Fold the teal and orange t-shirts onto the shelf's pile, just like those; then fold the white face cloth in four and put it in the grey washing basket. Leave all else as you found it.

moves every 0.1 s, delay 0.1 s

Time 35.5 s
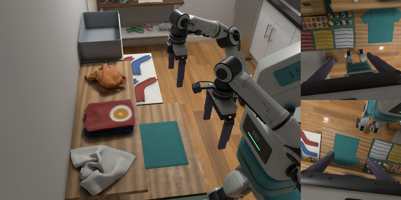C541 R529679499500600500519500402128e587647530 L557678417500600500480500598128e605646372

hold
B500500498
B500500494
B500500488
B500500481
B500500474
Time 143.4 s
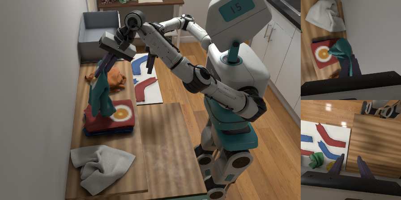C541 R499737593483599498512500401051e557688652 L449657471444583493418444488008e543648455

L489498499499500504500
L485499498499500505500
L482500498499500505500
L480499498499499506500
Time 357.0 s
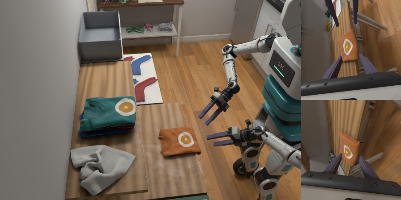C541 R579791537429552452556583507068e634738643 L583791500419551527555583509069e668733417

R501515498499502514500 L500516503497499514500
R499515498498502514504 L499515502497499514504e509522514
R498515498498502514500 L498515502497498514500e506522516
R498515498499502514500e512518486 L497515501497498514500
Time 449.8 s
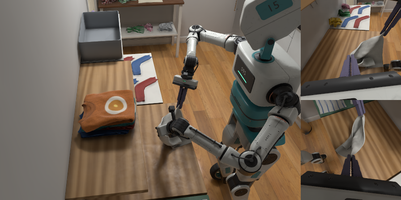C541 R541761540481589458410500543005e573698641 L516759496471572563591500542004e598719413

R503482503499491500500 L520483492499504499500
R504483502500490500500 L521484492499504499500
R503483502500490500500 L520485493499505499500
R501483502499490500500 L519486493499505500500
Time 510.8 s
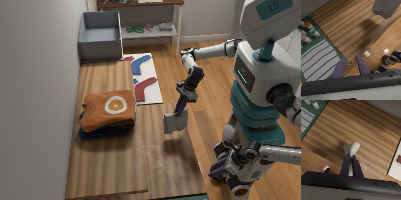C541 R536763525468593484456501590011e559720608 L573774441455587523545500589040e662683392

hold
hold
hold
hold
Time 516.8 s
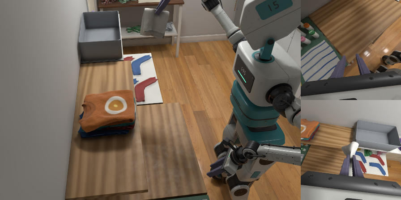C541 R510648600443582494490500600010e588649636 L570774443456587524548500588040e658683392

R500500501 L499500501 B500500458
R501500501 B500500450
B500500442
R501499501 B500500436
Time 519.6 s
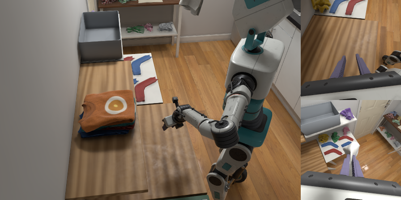C541 R558648671449582526545501589010e642648660 L525774507476587544587500549040e571683417

B528502575
L500501499 B528502577
B529502578
B529502577
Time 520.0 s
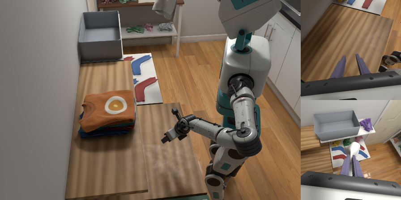C541 R516648652444582512522501597010e601648662 L523774485466586537573500568040e590683409

L500500500 B527502574
B526502569
R501499500500499501500 B524502564
B522501558
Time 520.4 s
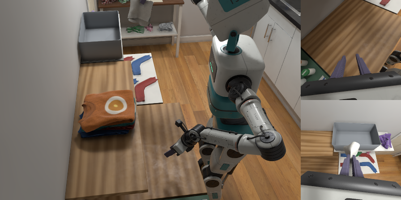C541 R483648627442582500500500600010e563648655 L526774465459586529557500582040e608683405

B519501551
B515501542
R502499500 L500500500 B512500533
R502499501 B508500523
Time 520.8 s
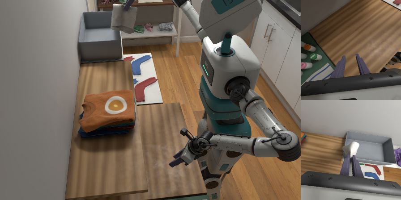C541 R465648608443582492486500599010e542649647 L530774454455586523545500589040e619683405

L499500501499500500500 B505500512
R501500502
R501499501500500500500 L500499501
hold
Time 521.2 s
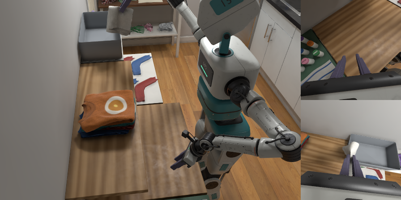C541 R463648605443582491485501599010e538649645 L530774452455587521543500590040e620683405

L500500500
hold
hold
hold
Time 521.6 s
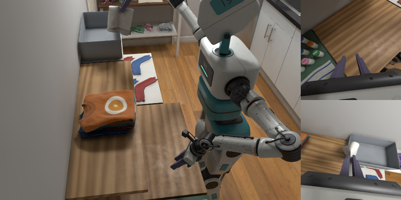C541 R463648605443582491485500599010e538649645 L530774452455587521543500590040e620683405

hold
hold
hold
hold
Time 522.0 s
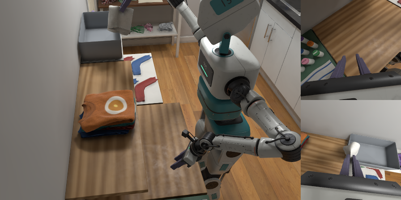C541 R463648605443582491485500599010e538649645 L530774452455587521543500590040e620683405

hold
hold
hold
hold
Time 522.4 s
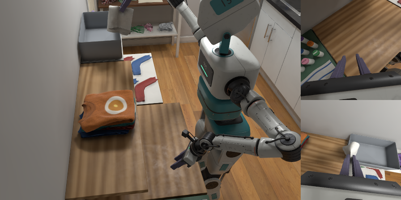C541 R463648605443582491485501599010e538649645 L530774452455587521543500590040e620683405

hold
hold
hold
hold
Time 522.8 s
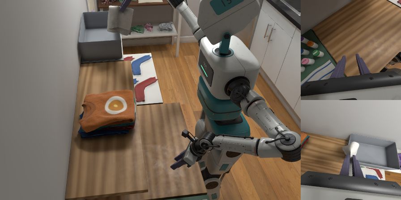C541 R463648605443582491485501599010e538649645 L530774452455587521543500590040e620683405

hold
hold
hold
hold
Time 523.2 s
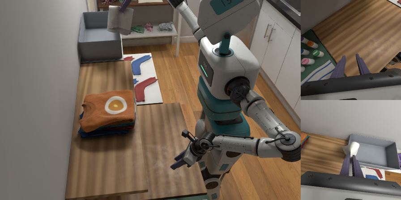C541 R463648605443582491485501599010e538649645 L530774452455587521543500590040e620683405

hold
R497500501
R492500503
R487500506
R483501508
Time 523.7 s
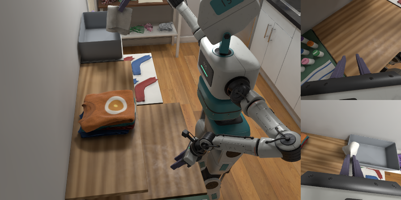C541 R460648607443582491484501599010e537648644 L530774452455587521543500590040e620683405

R481501508500501500500
R480500508
R480500508
R480501508501501500500
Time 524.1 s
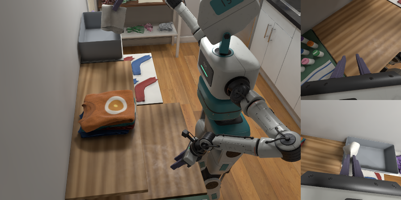C541 R451649610444582491485501599010e534648640 L530774452455587521543500590040e620683405

R481501507
R482501505500500500500
R483502505500500499500
R483504504
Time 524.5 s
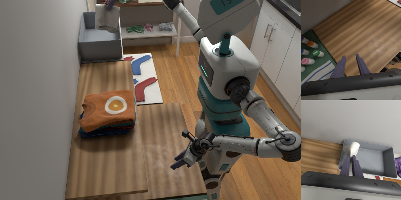C541 R442650613445583492486501599010e531646634 L530774452455587521543500590040e620683405

R483508502501501498500
R484511502501500497500
R485515501501500497500
R485517500501500497500
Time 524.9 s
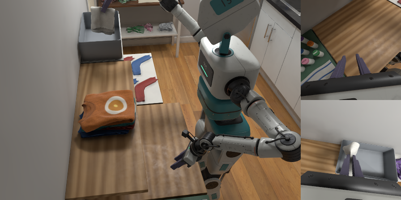C541 R436654614449585493487501599010e526646625 L530774452455587521543500590040e620683405

R486519500501500497500
R488518500501500497500
R491518501500500497500
R493518500500500497500
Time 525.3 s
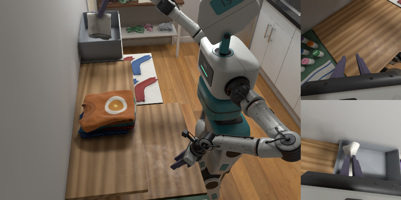C541 R430664614454588493487501599010e522648619 L530774452455587521543500590040e620683405

R495519501501500497500
R496519500501500496500
R497520500500500496500
R497520500501500497500
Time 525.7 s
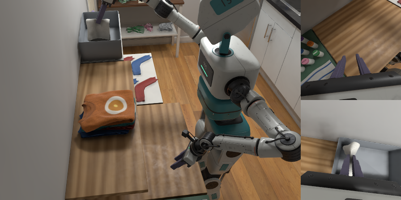C541 R428672614458591494487501599010e519651617 L530774452455587521543500590040e620683405

R498521501501499497500
R499519500500499497500
R500515500500500498500
R500509499500500499500
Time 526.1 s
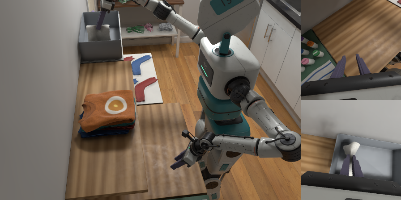C541 R428680614462592495487500599010e518656621 L530774452455587521543500590040e620683405

R500504500
hold
hold
hold
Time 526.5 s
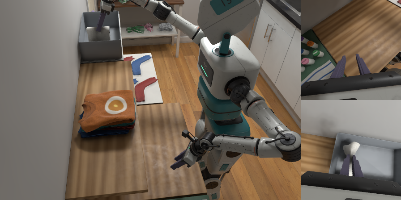C541 R428681615462592495487500599010e518656621 L530774452455587521543500590040e620683405

hold
hold
hold
hold
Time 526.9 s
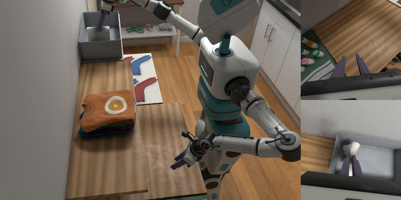C541 R428681615462592495487500599010e518656621 L530774452455587521543500590040e620683405

hold
hold
hold
hold
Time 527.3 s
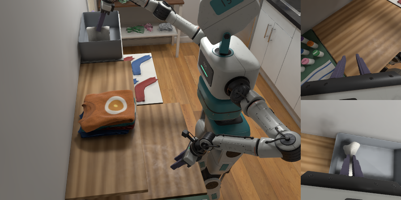C541 R428681615462592495487500599010e518656621 L530774452455587521543500590040e620683405

hold
hold
hold
hold
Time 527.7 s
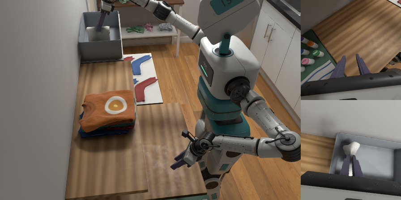C541 R428681614462592495487500599010e518656621 L530774452455587521543500590040e620683405

hold
hold
hold
hold
hold
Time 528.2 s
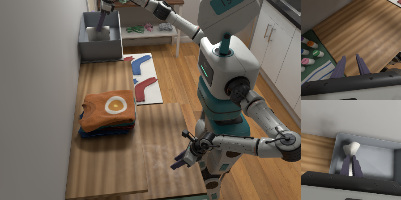C541 R428681615462592495487500599010e518656621 L530774452455587521543500590040e620683405

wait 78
R501503500
R501506501500500499500
R500510503
R500512504499499499500
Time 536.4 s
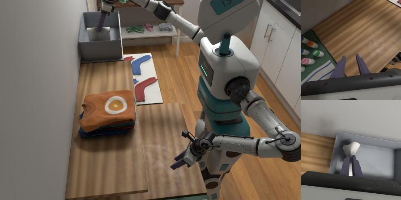C541 R428683615463593495487500599010e518658624 L530774452455587521543500590040e620683405

R500514506499499499500
R500515506499500499500
R500514507499500499500
R499513508499499499500
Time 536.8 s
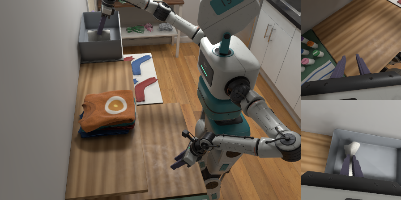C541 R428689617464593494487502599010e518661629 L530774452455587521543500590040e620683405

R499513508498499499500
R499512509
R498511510498500500500
R498511510498500500500
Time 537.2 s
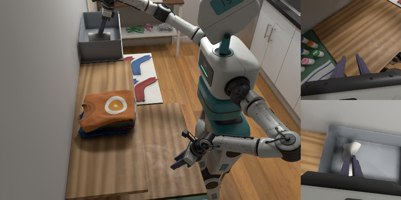C541 R427695621465593491486504599010e518664632 L530774452455587521543500590040e620683405

R498511511498500500500
R498511512
R499512512499500500500
R499512512498500500500
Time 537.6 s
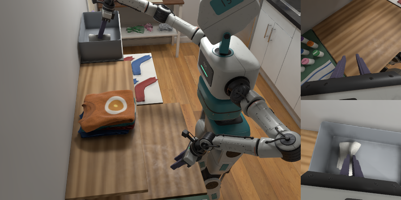C541 R426700626465593489486506599010e519667635 L530774452455587521543500590040e620683405

R499512511498500501500
R499511512
R499511513499500501500
R498511513498500500500
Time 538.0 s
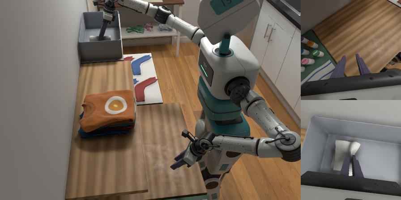C541 R426705632464592487487508599010e520671639 L530774452455587521543500590040e620683405

R498510512
R498509511499500501500
R498508511
R499507511499500501500
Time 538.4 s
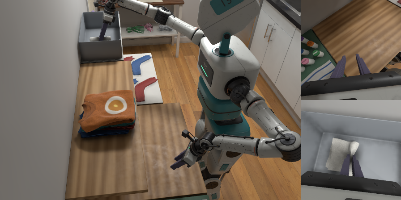C541 R425710637463592486487510599010e520673640 L530774452455587521543500590040e620683405

R499505509
R499503506
hold
hold
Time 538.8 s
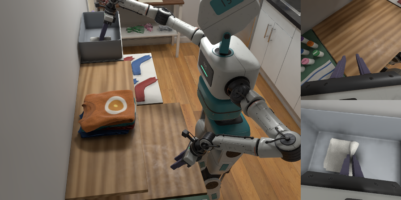C541 R425711640463592485487511598010e520673641 L530774452455587521543500590040e620683405

hold
R500501500500500500516
hold
hold
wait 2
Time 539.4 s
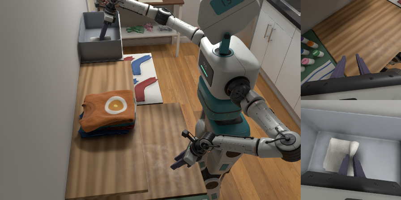C541 R425712640463592485487511599026e520674641 L530774452455587521543500590040e620683405

hold
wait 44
R499499503500500500531
R498498508
R498496509500500500538
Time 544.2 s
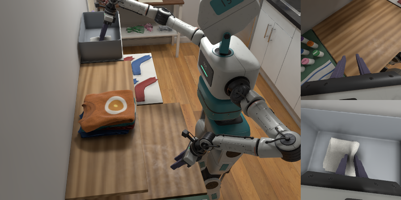C541 R424711642463592485486511599026e520673639 L530774452455587521543500590040e620683405

R499496507
R499495504500501501536
R499493504
R500491504501500501507
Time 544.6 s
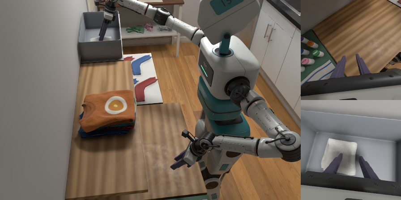C541 R424709644462591485487511599070e518671637 L530774452455587521543500590040e620683405

R501490502
R501489502
R502488501501500501500
R502487499501500501504
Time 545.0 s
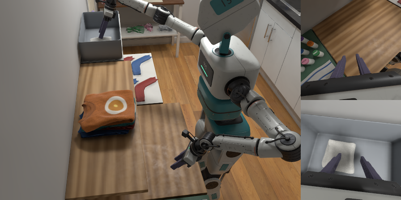C541 R424704645461591486487510599077e519669635 L530774452455587521543500590040e620683405

R501488500
R501485498501500501504
R503480497
R506476499501501502504
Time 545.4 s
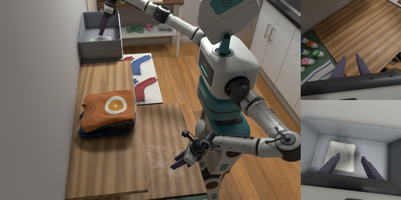C541 R425698645460591487486508599085e518665632 L530774452455587521543500590040e620683405

R508473497502501503500
R510473498502500502504
R510473496501500502500
R510474494501500503504
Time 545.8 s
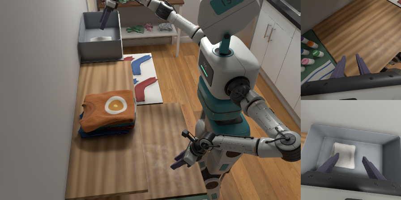C541 R429684643456589490487505599093e523661637 L530774452455587521543500590040e620683405

R512476495501500503500
R515477495501500503504
R517478494501500504500
R520479494500500504503
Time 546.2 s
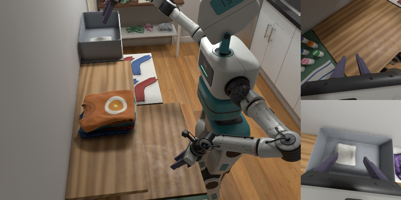C541 R434675641452587492487502599101e529659644 L530774452455587521543500590040e620683405

R522481495500500504500
R522483494500500503500
R523486494500499503500
R523489494500499502505e516500514
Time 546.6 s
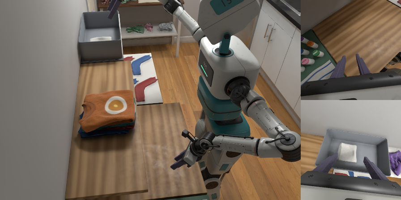C541 R444667638446584492487501599104e537660652 L530774452455587521543500590040e620683405

R524491495500500501500
R525491494500500501500
R526492494499500501500
R527492494
